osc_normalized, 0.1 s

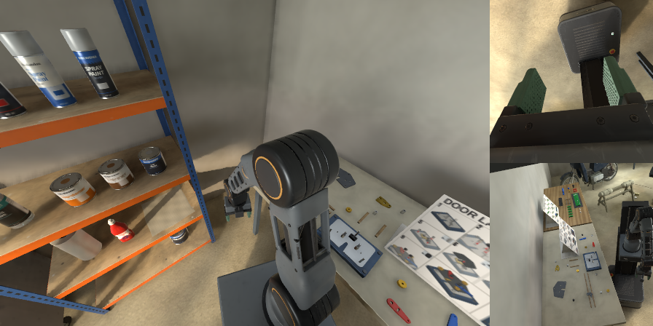R 377 78 982, 0 -1 -100, -7 -100 1, 76. Base. Camera 19 146 1615, 71 -19 -68, -26 -97 0

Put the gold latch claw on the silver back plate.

[0.000, -0.003, 0.001, 0.000, 0.000, 0.000, -0.61, 0.133, -0.003, -0.076]
